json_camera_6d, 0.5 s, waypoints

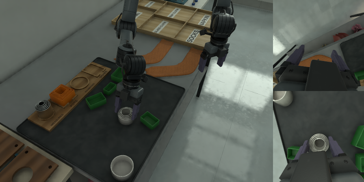R -43 87 894, -17 88 45, -87 -35 34, 68. L 342 -116 1012, 0 71 71, -92 27 -28, 94. Base. Camera 744, 0 -71 -71
{"right": {"position": [-0.043, 0.087, 0.894], "rotation": [-0.457, 0.333, -0.825, -0.873, -0.347, 0.343], "gripper": 0.068}, "left": {"position": [0.342, -0.116, 1.012], "rotation": [0.388, 0.653, -0.651, -0.922, 0.272, -0.277], "gripper": 0.094}, "base": [0.000, 0.000, 0.000]}

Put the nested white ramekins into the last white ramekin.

{"right": {"position": [-0.042, 0.087, 0.835], "rotation": [-0.453, 0.318, -0.833, -0.873, -0.347, 0.343], "gripper": 0.062}, "left": {"position": [0.342, -0.116, 1.012], "rotation": [0.388, 0.653, -0.651, -0.922, 0.272, -0.277], "gripper": 0.094}, "base": [0.000, 0.000, 0.000]}
